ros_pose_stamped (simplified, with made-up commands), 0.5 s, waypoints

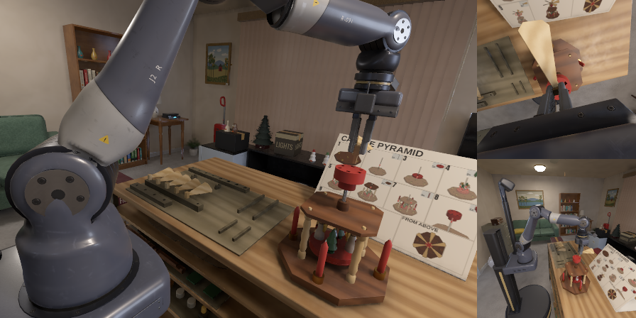R 512 -282 1175, 0 0 -100, 2 -100 0, 11. Base. Camera -52 -377 1287, 77 57 -30, 61 -79 7
pose: {position: {x: 0.5116, y: -0.2821, z: 1.1754}, orientation: {x: 1.000, y: 0.010, z: -0.001, w: 0.001}}
gripper: {position: 0.0114}
base: {forward: 0.0000, left: 0.0000, turn_left: 0.000}

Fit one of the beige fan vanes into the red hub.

pose: {position: {x: 0.5113, y: -0.2805, z: 1.1737}, orientation: {x: 1.000, y: 0.009, z: -0.001, w: 0.001}}
gripper: {position: 0.0095}
base: {forward: -0.0005, left: 0.0002, turn_left: 0.000}
